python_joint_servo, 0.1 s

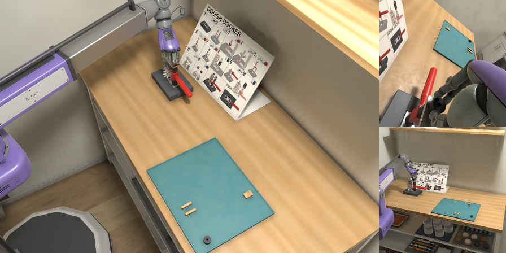R joints -2 93 313 -34 -108 111, 809 -80 163, 0 0 -100, -44 -90 0, 18, tips 15 30 122, 24 62 123, 6 63 122, -8 29 64, -17 31 57. Torso joints 708. Base. Camera 29 -940 1172, 45 44 -78, 70 -71 0
arm.servo_j([-0.033, 1.617, 0.313, -0.596, -1.889, 1.944])
arm.gripper.move(0.018)
arm.move_thumb(0.015, 0.030, 0.122)
arm.move_index(0.024, 0.062, 0.123)
arm.move_middle(0.006, 0.063, 0.122)
arm.move_ring(-0.008, 0.029, 0.064)
arm.move_little(-0.017, 0.031, 0.057)
torso.move(0.708)
base.move(0.000, 0.000, 0.000)

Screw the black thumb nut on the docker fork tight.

arm.servo_j([-0.021, 1.617, 0.331, -0.550, -1.978, 2.079])
arm.gripper.move(0.003)
arm.move_thumb(0.019, 0.042, 0.119)
arm.move_index(0.023, 0.058, 0.122)
arm.move_middle(0.006, 0.058, 0.121)
arm.move_ring(-0.008, 0.029, 0.063)
arm.move_little(-0.016, 0.031, 0.057)
